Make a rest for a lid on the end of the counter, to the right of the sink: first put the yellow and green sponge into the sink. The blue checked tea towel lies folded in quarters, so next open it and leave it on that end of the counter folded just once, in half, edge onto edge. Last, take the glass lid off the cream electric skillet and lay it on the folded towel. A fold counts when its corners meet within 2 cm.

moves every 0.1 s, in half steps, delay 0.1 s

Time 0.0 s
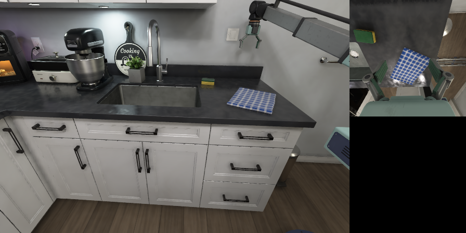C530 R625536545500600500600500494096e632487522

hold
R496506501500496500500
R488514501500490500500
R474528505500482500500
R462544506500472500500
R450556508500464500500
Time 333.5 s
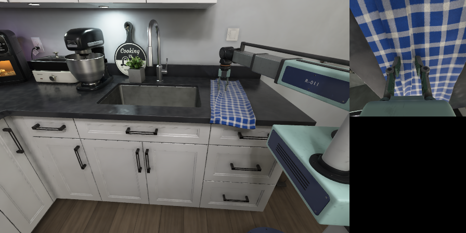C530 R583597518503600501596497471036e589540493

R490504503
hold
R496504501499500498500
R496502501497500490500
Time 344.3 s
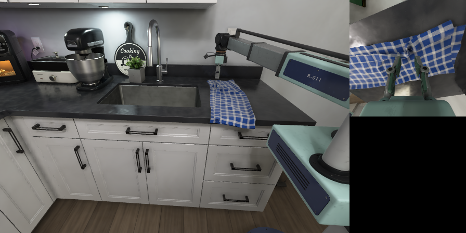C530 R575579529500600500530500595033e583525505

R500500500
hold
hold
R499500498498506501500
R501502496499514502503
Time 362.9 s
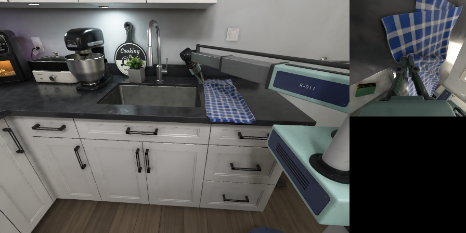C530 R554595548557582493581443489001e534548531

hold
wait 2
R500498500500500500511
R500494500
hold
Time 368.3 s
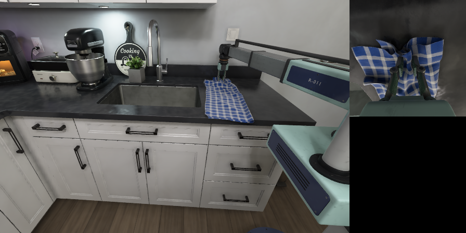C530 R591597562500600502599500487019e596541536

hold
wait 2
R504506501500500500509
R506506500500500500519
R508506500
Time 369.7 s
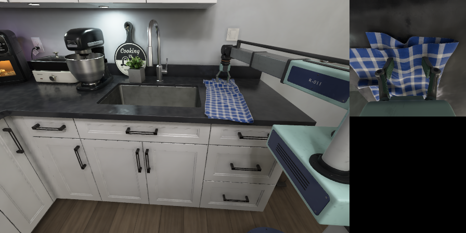C530 R594598561500600502599500488068e599542536

R508508500500500500504
hold
R504506499
hold
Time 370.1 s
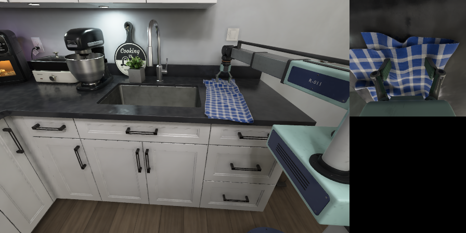C530 R596599561500600502599500488080e601542536

R502502499
R500486500
R500470500500500500497
R494454500500496500500
R488448501500488500495
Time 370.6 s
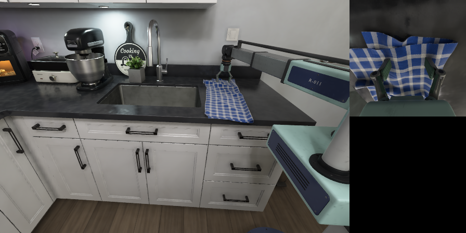C530 R596598561500600502599500487080e601541536

R480456504500476500500
R476468503500464500497
R474478503500458500500
R469484502500454500497
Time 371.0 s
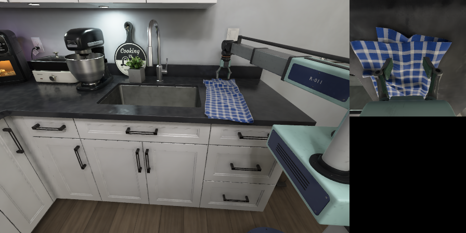C530 R594590562500600502600500498072e599535536

R468486503498452501500
R466486503498452499496
R466486503499452498500
R466486503500452500497
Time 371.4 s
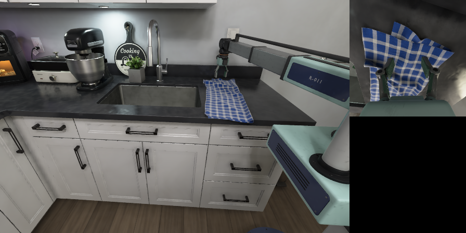C530 R589588562499600501597500524064e594532537

R466488503500452500500
R466488505500452500497
R466488505500452500500
R466488503500452500496
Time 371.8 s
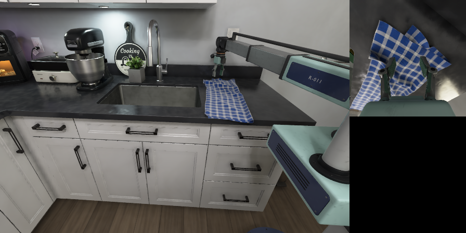C530 R583585563500600501587500549058e589530538

R466488503498452501500
R466488503498452501497
R466488505500452500500
R468488505500452500497
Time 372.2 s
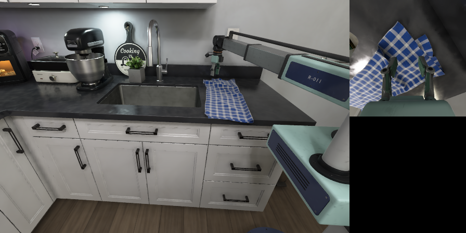C530 R577583563499600501570500571051e585529539

R468486503500452500500
R466486503499452498496
R466488503500452500500
R466488503500454500497
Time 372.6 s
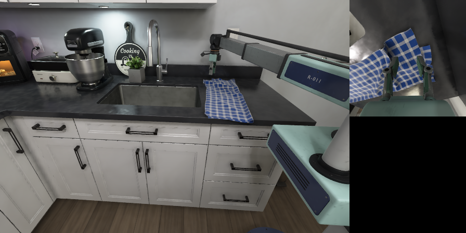C530 R572581564499600500549500587044e580527540

R468490505500454500500
R470488504500458500500
R474492503500464500500
R480494502500474500500
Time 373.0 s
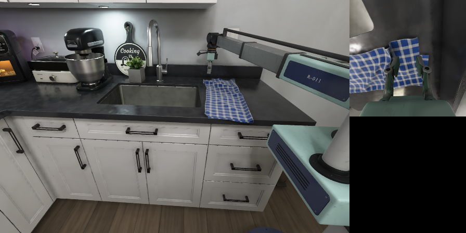C530 R567579565499600500525500597041e575525541

R488496501500484500500
hold
hold
hold
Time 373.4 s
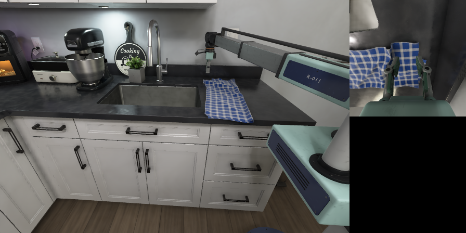C530 R564579565500600500513500599041e572524541

R496516499500498500500
R490534501
R482562503500494500500
R476578505500494500500
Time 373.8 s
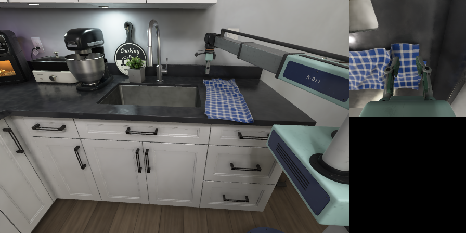C530 R563582565500600500512500599041e572526541

R480580504
R488572501
R496554501
R500540500
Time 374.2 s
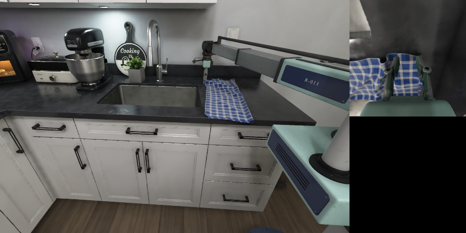C530 R560594566500600500509500600041e569537542

R500524500
R500512500
hold
R500506500500500500490
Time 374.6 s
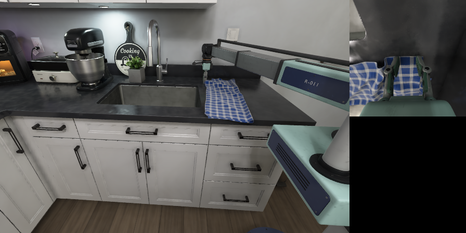C530 R560597566499600500509500600041e569541542

hold
hold
hold
hold
hold
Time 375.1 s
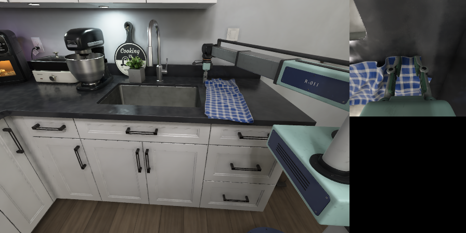C530 R560597565499600500509500600031e569541542

R499506502500500500490
hold
hold
hold
R500506500500500500490
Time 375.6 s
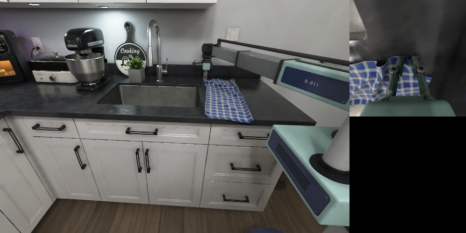C530 R560597565499600500509500600021e569541542

hold
R500506500
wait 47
R500508500498500501494
R500508500498500501494
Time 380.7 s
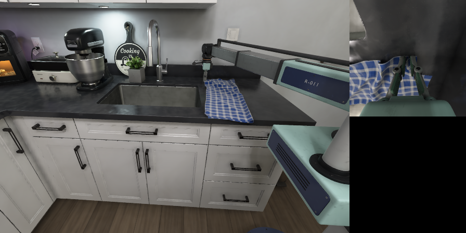C530 R560597566500600501509499600011e569541542

R500508500498500501494
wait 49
R500502500
R502492499
R504480501
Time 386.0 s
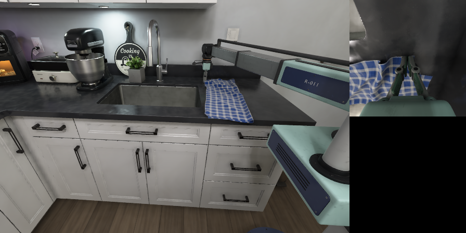C530 R560597566499600500509500600002e569541542

R506470500
R506470500
hold
hold
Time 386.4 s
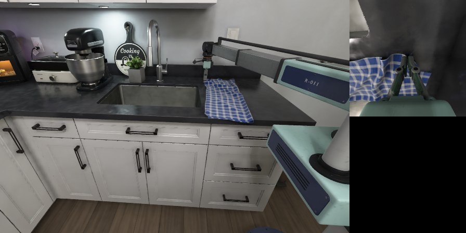C530 R561593566499600500509500600002e570537542

hold
hold
R512490499500502500500
R524478497500506500500
R538466495500510500500
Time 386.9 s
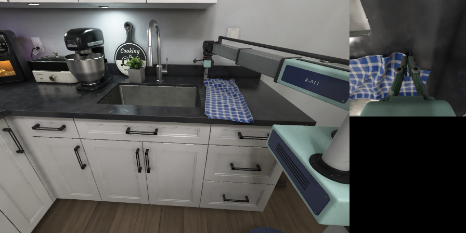C530 R562592566499600500510500600002e570536542

R546464495500512500500
R551472496500512500500
R555482495499512498500
R555496497499512498500
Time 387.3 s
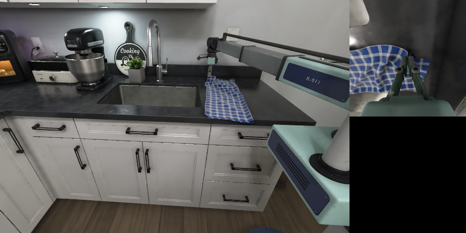C530 R569587565499600500516500599002e576532541

R554508499499512498500
R540520501
R524530504500506500500
R507534504
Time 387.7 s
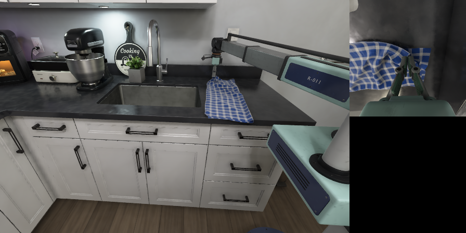C530 R577588565500600499522501598002e584532541

R498532507
R493522506
R495512504
R498506501
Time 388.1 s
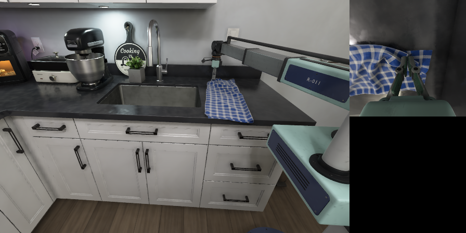C530 R577593565500600499523501597002e584536542

hold
hold
hold
R506486498504500505500
R512468497508500512500
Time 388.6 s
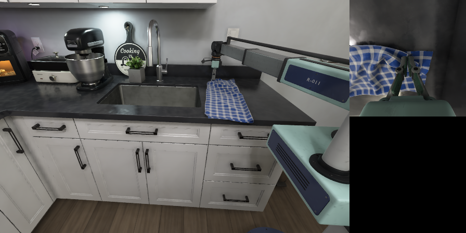C530 R577593565500600500523500597002e584537542

R523442493514500521500
R532420489518500528500
R541406484522500533500
R549402476522500535500
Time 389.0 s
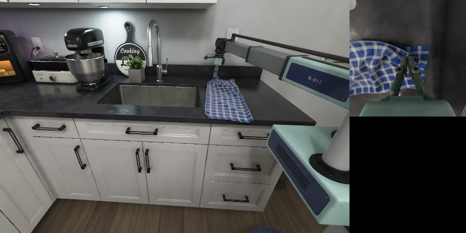C530 R580586565491599506523497597002e591531537

R558402469522500535500
R562406464522500535500
R571412457522500535500
R578424453520500536500
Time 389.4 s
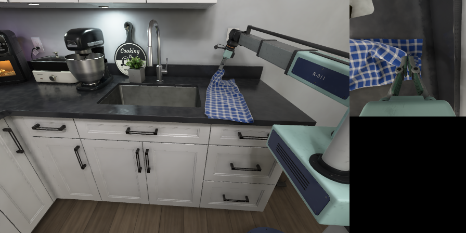C530 R589570560472594518524489596002e609520526

R585434447520500536500
R590446443520500536500
R593458440522500535500
R593470440522500533500
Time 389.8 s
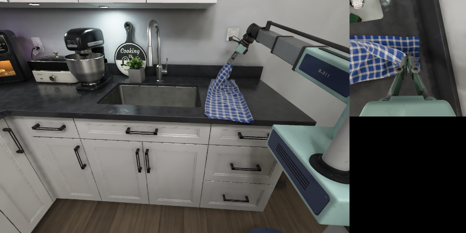C530 R602558552454584528527483595002e629515511

R581480450518500528500
R564488461514500521500
R539492477508500512500
hold
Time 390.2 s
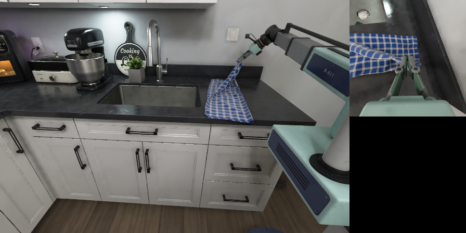C530 R616554543441572537530477593002e648518498

hold
hold
hold
hold
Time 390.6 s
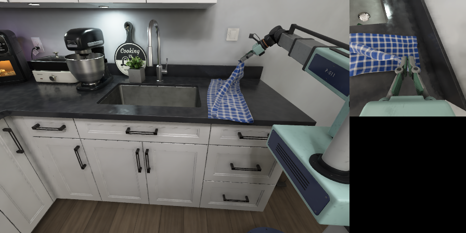C530 R618554542439569538531477592002e651518496

hold
hold
hold
hold
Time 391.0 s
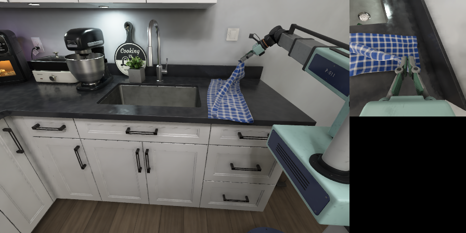C530 R618554542439570538531477592002e651518496

hold
hold
hold
hold
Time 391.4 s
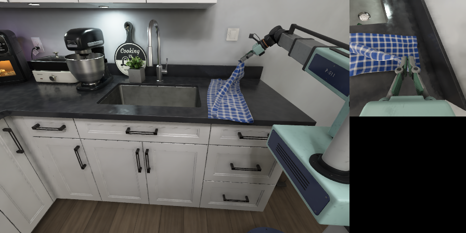C530 R618554542439570538531477592002e651518496

hold
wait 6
R484502511497500497500
R467506522493500490500
R439508540488500480500
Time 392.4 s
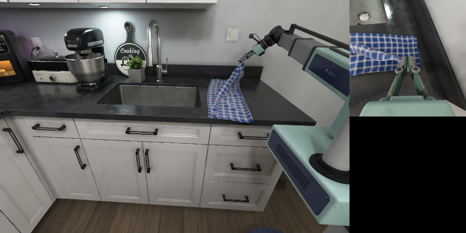C530 R618554542439570538531477592002e650518496

R420514554484500473500
R411520558481500470500
R411532558481500468500
R414540555481500468500
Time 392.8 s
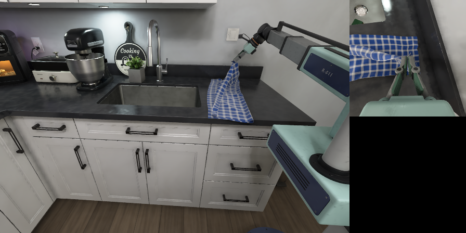C530 R607556549448580532528481594002e636515507

R419548552481500468500
R428554547482500472500
R437560541484500473500
R446562536485500475500
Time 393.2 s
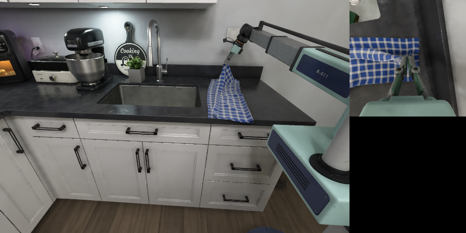C530 R593563558463590522525486596002e617515521

R450564531485500475500
R456562527485500477500
R461564523487500477500
R468560517487500477500
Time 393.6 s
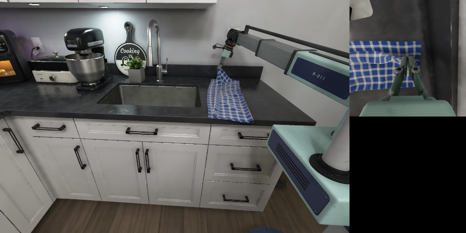C530 R585573564476596514524492597002e603522531

R472558512487500477500
R476558509486500479500
R475556507486500479500
R477552507488500480500
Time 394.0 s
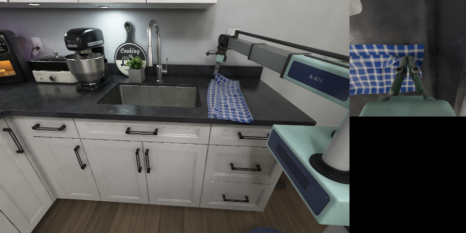C530 R580583566489599507523496597002e592529538

R481546505489500482500
R487530504
R494514502
hold
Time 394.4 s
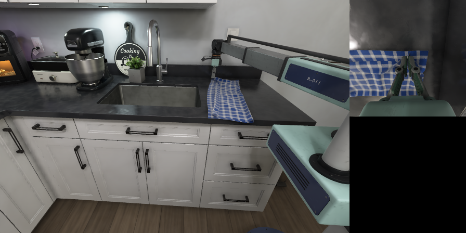C530 R576591567499600500523500597002e584535543

R500502500499500498500
hold
hold
hold
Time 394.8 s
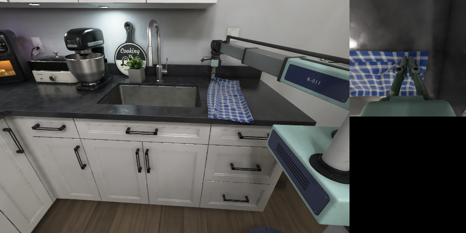C530 R576591567500600500523500597002e583536543

hold
R498502507
R494506516500498500500
R492508523500496500500
R489510528
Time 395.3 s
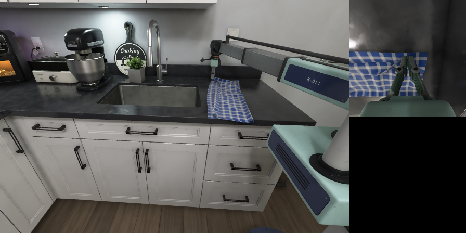C530 R576592569500600500522500597002e583536544

R489510526500496500500
R491508526500496500500
R493506519
hold
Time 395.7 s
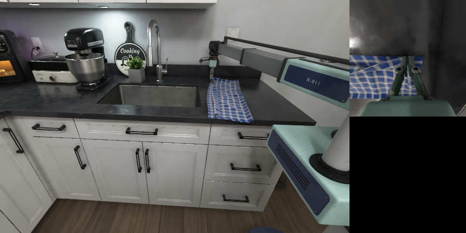C530 R574593573500600500520500598002e581537548

R499502502
hold
hold
hold
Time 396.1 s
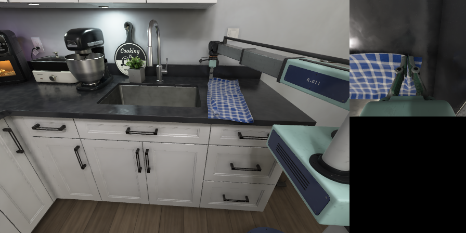C530 R574593574500600500520500598002e581537550

hold
hold
hold
hold
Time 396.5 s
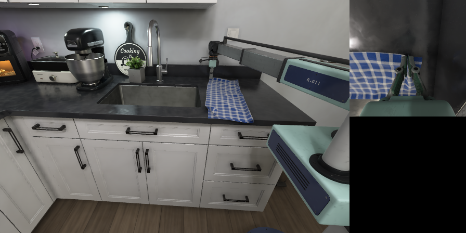C530 R574593574500600500520500598002e581538550

hold
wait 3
R501506496500502500500
R502510493
R503516489500504500500
